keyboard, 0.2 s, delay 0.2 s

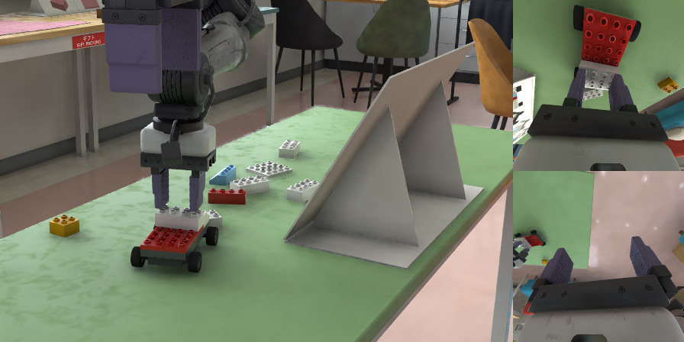R -76 106 632, 0 100 0, -20 0 -98, 94. L -104 369 1076, -1 100 0, -98 -1 18, 39. Base. Camera 1151, 0 29 96, 100 -2 0

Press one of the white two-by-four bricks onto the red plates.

L> f7
